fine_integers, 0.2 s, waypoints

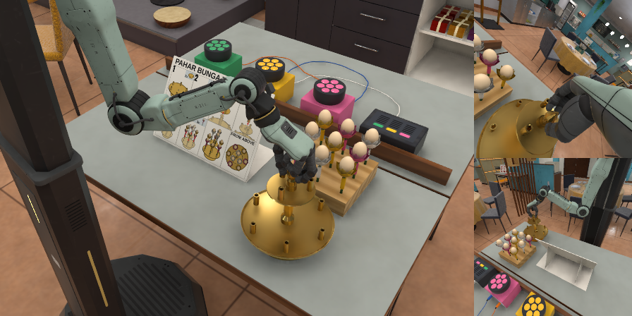R 332 -452 257, 0 0 -100, 30 -96 0, 24, tips 15 33 148, 32 75 150, 8 78 149, -13 52 68. Base. Camera -370 -978 1060, 52 54 -66, 72 -69 0
33158,-45157,25668,-31058,-4697,7,2434,1537,3329,14809,3225,7503,14958,796,7845,14921,-1337,5199,6760,0,0,0

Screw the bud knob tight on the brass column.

33163,-45156,25660,-31052,-4700,13,4473,1937,2129,14809,3025,9003,14958,796,8945,14921,-1337,4898,7560,5,1,3
